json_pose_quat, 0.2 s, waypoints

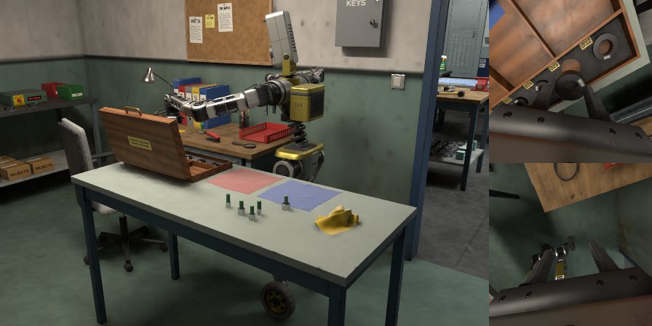R 359 -297 172, 0 1 -100, -9 -100 -1, 68. L 548 332 119, -1 0 -100, 65 -76 0, 53. Base. Camera -1114 1870 680, 58 -75 -30, -79 -61 -1
{"right": {"position": [0.359, -0.297, 0.172], "rotation": [0.003, -0.999, 0.043, -0.002], "gripper": 0.068}, "left": {"position": [0.548, 0.332, 0.119], "rotation": [0.000, -0.937, -0.349, 0.004], "gripper": 0.053}, "base": [0.000, 0.000, 0.000]}

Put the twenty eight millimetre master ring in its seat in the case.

{"right": {"position": [0.358, -0.297, 0.172]}, "left": {"position": [0.552, 0.335, 0.102], "rotation": [0.000, -0.936, -0.351, 0.000], "gripper": 0.043}}
